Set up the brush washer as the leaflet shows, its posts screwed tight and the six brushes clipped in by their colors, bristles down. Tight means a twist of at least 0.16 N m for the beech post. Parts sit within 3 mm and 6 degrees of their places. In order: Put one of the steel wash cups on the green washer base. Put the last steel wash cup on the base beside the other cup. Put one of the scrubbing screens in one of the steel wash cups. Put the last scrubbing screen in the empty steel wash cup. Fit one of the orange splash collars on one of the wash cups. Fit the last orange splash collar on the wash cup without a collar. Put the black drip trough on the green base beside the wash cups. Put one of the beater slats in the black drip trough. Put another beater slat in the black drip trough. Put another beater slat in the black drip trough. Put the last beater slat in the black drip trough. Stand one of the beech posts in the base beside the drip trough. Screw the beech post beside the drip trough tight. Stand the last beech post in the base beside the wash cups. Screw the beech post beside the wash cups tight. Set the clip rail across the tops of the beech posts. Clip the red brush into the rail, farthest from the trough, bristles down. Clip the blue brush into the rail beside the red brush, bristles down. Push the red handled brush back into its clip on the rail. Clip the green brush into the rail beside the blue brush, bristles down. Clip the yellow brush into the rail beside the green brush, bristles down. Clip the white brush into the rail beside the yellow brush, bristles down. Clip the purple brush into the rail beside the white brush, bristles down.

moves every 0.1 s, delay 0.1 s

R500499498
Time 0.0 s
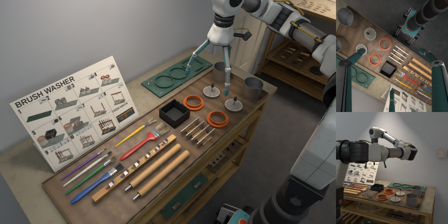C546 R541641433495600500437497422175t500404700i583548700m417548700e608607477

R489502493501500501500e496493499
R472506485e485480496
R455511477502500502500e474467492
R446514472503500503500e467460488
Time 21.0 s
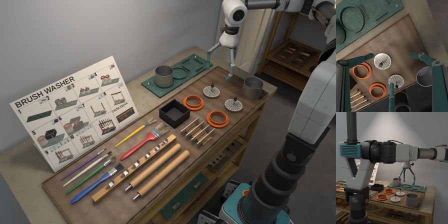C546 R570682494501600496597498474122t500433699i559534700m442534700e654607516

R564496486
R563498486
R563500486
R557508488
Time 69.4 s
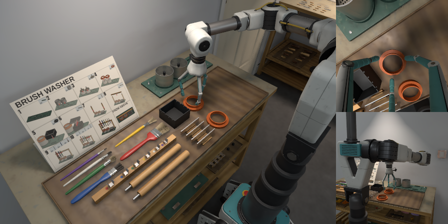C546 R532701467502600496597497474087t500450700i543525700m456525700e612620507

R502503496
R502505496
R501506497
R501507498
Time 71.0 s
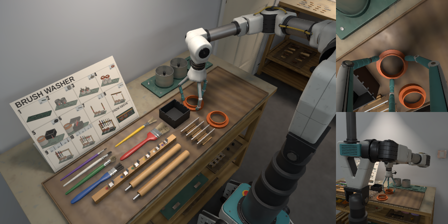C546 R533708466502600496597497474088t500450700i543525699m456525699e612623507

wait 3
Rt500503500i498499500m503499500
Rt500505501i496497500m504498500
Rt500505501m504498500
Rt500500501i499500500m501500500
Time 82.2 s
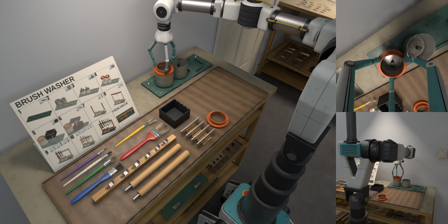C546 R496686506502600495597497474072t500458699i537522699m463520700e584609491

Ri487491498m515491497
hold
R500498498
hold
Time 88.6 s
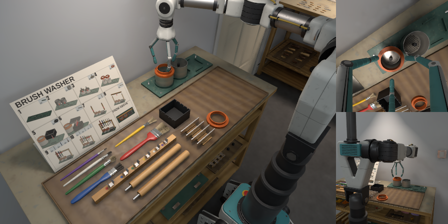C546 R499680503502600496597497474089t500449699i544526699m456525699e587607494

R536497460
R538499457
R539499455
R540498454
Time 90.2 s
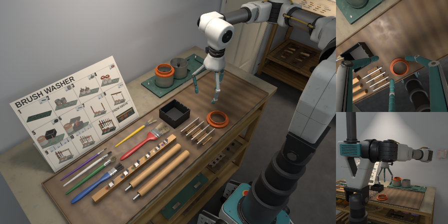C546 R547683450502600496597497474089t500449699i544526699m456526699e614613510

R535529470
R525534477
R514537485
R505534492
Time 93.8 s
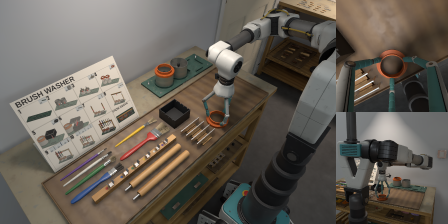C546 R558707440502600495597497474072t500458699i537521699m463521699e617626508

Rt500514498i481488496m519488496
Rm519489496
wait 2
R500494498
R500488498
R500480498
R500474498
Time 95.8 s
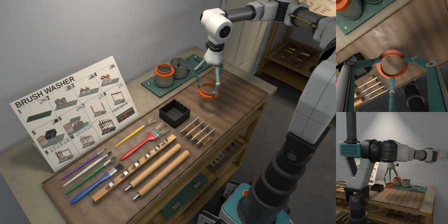C546 R547684466503600495597496474071t500459699i537522699m463522699e624613513

R478491553
R478491552
R479491551e497491500
R479491551
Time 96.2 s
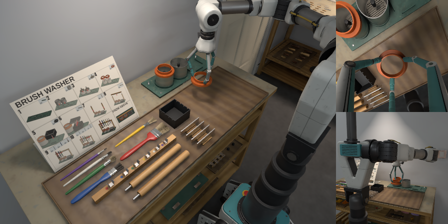C546 R540681484503600495597496474071t500459699i537522699m463522699e624611513

R477494551
R475497551
R472502548
R470506545
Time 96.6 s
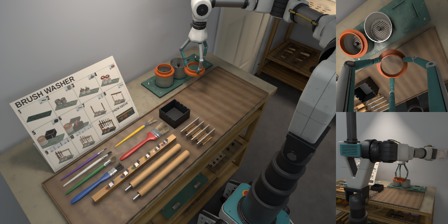C546 R532679500503600495597496474071t500459699i537522699m463522699e621608512

R470508541
R472508538
R476506532
R480504527502501501500
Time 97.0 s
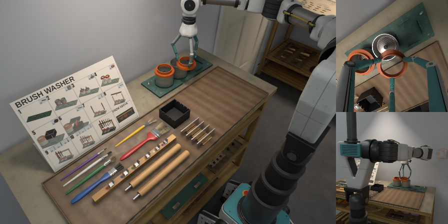C546 R523682515503600494597496474071t500459699i537522699m463522699e611609509

R485503520
R488502515
R493501509
hold
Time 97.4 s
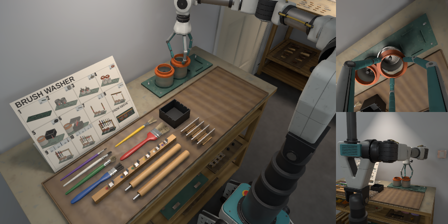C546 R517684523502600495596497474071t500459699i537522699m463522699e605609506

Rt500513498i482489496m518490496
hold
hold
R499500499
R498501500i481488496m519489496
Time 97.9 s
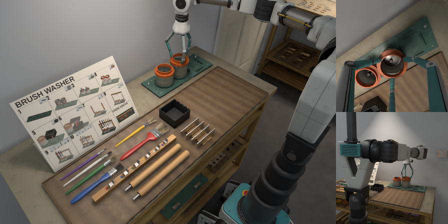C546 R516684524502600496596497474071t500459699i537522699m464522699e603609505

R498503500
R498504500
R499504499
R499503499
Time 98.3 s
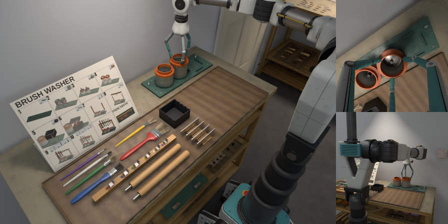C546 R515685525502600496596497474071t500459699i537521699m464522699e603609505

hold
hold
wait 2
R501499497
R501500497
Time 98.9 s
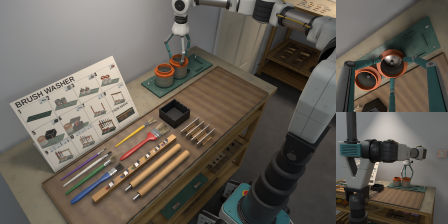C546 R515686525502600496596497474071t500459699i537521699m464522699e602610504

hold
R500500498
hold
Ri480489496m518489496
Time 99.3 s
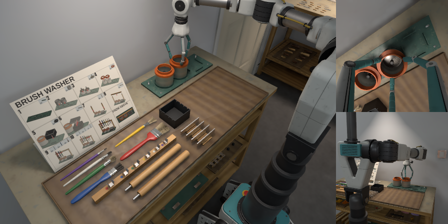C546 R515687524502600496596497474071t500459699i537521699m464522699e603610504

hold
hold
hold
R501498497
hold
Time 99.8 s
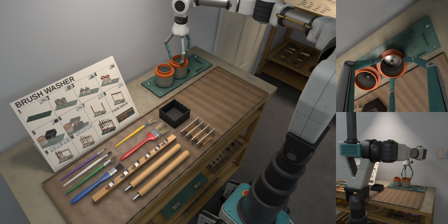C546 R515687524502600496596497474071t500459699i537522699m464522699e602610504

R501499497
R501500498
R501502498
R501503498
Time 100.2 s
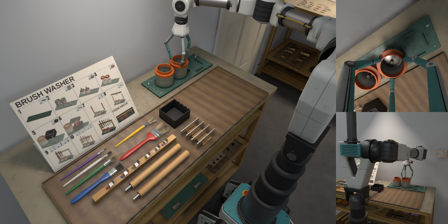C546 R515687524502600496596497474071t500459699i537522699m464522699e603610504

R501503498
R500503498
R500503498
R500503498
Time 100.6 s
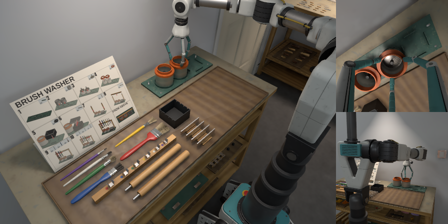C546 R515688524502600496596497474071t500459699i537522699m464522699e603611505

R500502498
R500503498
R500499499
R500499498
Rt500515498i479489496m519490497
hold
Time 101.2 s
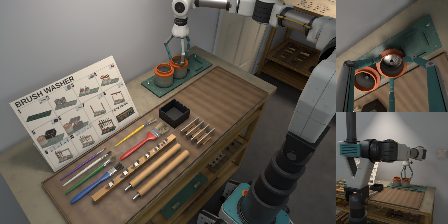C546 R515688524502600496596497473071t500458699i537521699m464521699e602611504

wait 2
Rt500514498i480489496m518489497
Rt500507499i490495499m508495499
Rt500499500i500500501m500500501
Ri501501500m499501500
R500499498t500499500i501501500m499501500
Rt500498500i501501500m498501500
Rt500497500i502501500m497502500
Rt500493500i506503500m494503500
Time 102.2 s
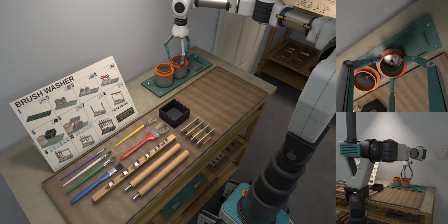C546 R515689524502600496596497474077t500455699i540523700m462523699e602611504

Ri505503500
hold
Rt500499501m498500500
Rm499500500
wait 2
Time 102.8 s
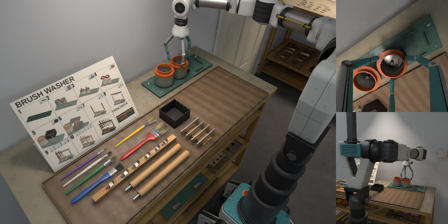C546 R515688524502600496596497474089t500449700i545526700m456525699e602611504

R500492498
R499485498
R499474498
R499467497500501500500t500497500i502501500m497502500
R498469491500506500500t500491500i507504500m492504500
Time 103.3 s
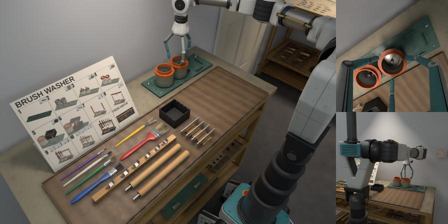C546 R515684524502600496596497474089t500449700i545526700m456525699e602610504

R498478484500513500500t500486500i511507500m488507500
R497488477500520500500t500484500i514508500m486508500
R497495473500523500500t500487500i512507500m488507500
R498498471499524500500
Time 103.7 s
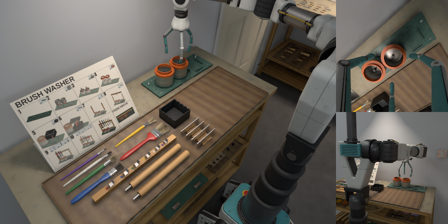C546 R514677519501600496592497460122t500432700i558534700m442534700e603606505

R498499470499524500500
R499499469499525500500
R498500468500525499500
R498500468500525499500
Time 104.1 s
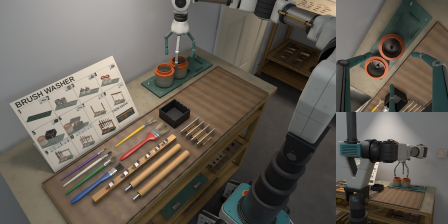C546 R513677510500600495578497437132t500427700i563536700m437536700e603607505

R497500468500525499500
R497499468500525500500
R497499468500525500500
R497499468500524500500
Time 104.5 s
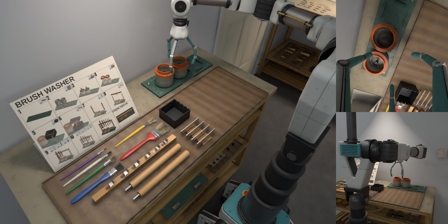C546 R512678501499600496557497418132t500427700i563536700m437536700e602607505

R497499468500524500500
R497499469500524500500
R497500469500525500500
R497500469499525500500
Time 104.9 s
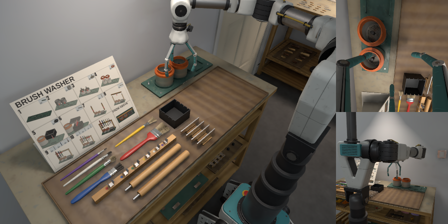C546 R510678492498600496533497406132t500427700i563536700m437536700e601608504

R496501468499525500500
R496501468500524500500
R496501468500524500500
R497500469500525500500
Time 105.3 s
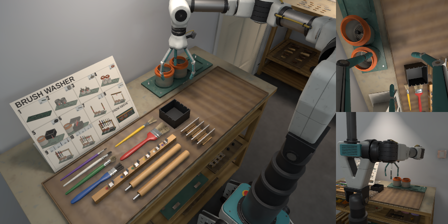C546 R509678483497600497506497400132t500427700i563536700m437536700e598609502

R497500469500525500500
R498499469500525500500
R498499469500524500500
R498499469500525500500
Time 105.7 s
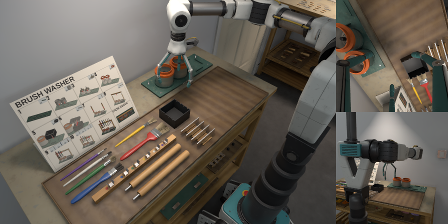C546 R508678474496600498479497402132t500427700i563536700m437536700e595610500

R497499469499525500500
R497499469499525499500
R497499469500524499500
R497500468500524500500
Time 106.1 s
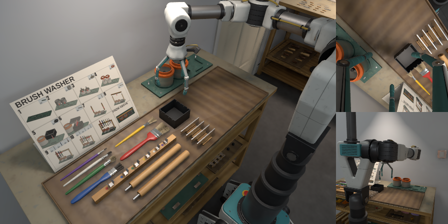C546 R507678465495600498453497412132t500427700i563536700m437536700e592611498

R497503467500523500500
R497510463500518500500
R497518459500511500500
R497525462
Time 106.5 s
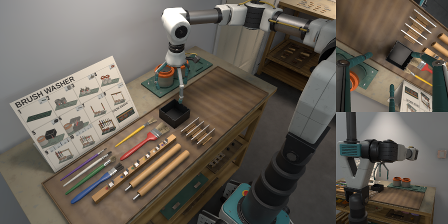C546 R507680455496600500433497426132t500427700i563536700m437536700e588612495

R498528469
R500528481
R500524490
R501516496
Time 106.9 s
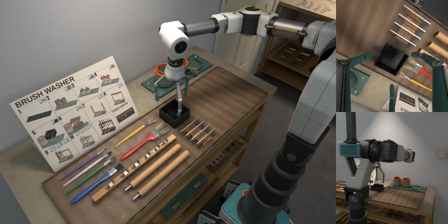C546 R506689446495600500431497427132t500427700i563536700m437536700e584617490

hold
hold
R500500499
hold
hold
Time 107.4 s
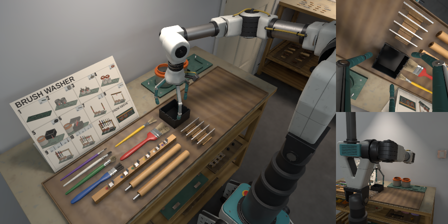C546 R506692446495600500432497427132t500427700i563536700m437536700e585619490

hold
R499501498
R498504498
R498508498
R498512498
R499515498
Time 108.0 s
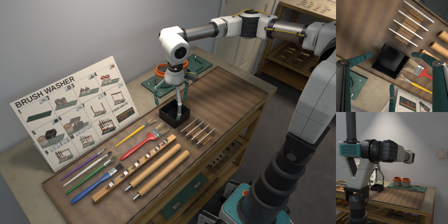C546 R506694445495600500432497427132t500427700i563536700m437536700e584620490

R500518499
R500518499
R500517499
R500513498
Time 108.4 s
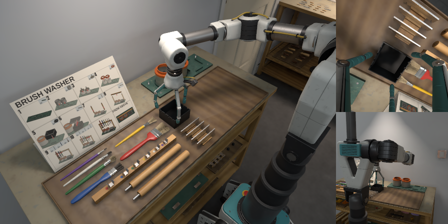C546 R506699445495600500432497427132t500427700i563536700m437536700e584623489

R500510497
hold
hold
R500500499
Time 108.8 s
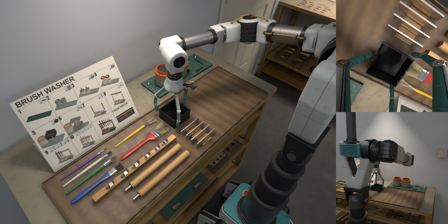C546 R506703445495600500432497427132t500427700i563536700m437536700e584625488

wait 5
R499499499
hold
hold
hold
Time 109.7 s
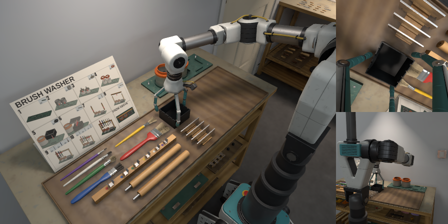C546 R506703445495600500432497427132t500427700i563536700m437536700e584625488

Rt500501500i499499500m502499500
Rt500507500i494497500m507496500
Rt500511500i491495500m510494500
Rt500511500i491495500m510494500
Rt500501500i497498500m504498500
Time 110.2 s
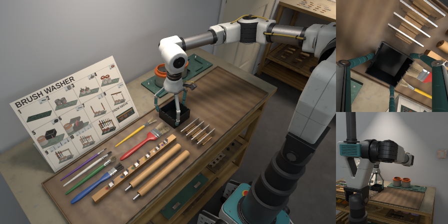C546 R505703445495600500432497427116t500436700i556533700m445532700e584625488

Rt500508500i488493500m513493500
Rt500517499i476486499m524486499
Rt500522499i471484498m529484498
Ri471484498
Rm528484498
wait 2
R500493499
R500485499
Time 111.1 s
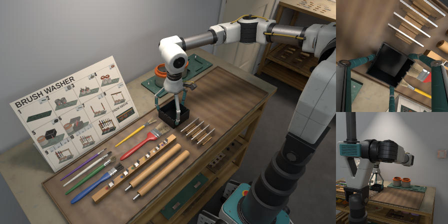C546 R505703445495600500432497427110t500439699i554531700m447530700e584625488

R500473500
R502465502
R507465508
R515470515
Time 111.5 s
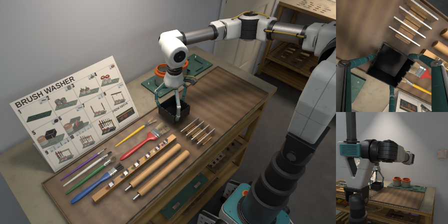C546 R506696446495600500432497427110t500439699i554531700m447530700e584622489

R524481526i471485498m528485498
R530490535
R533495542
R534497544
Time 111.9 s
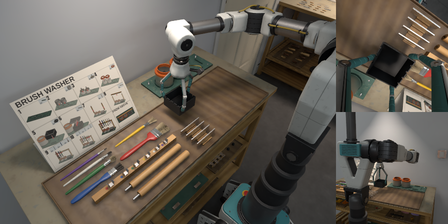C546 R513690455495600500432496427110t500440699i554531700m447530700e591618496

R534496544
R535496544
R536496546
R536497548
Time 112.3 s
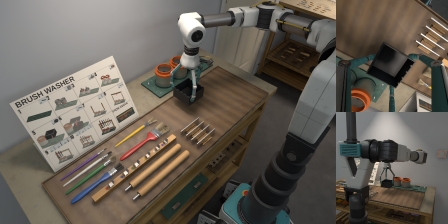C546 R524689469495600500432496427109t500440699i554531700m447530700e605618504

R536499548
R535500547
R535499546t500518500i471486498m529486498
R534498545
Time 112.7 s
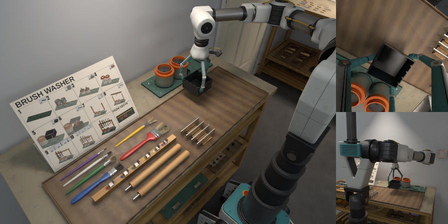C546 R535689485495600500432496427109t500440699i554531700m447530700e620617511

R535497545
R536498545e543493508
R536498545
R535499546
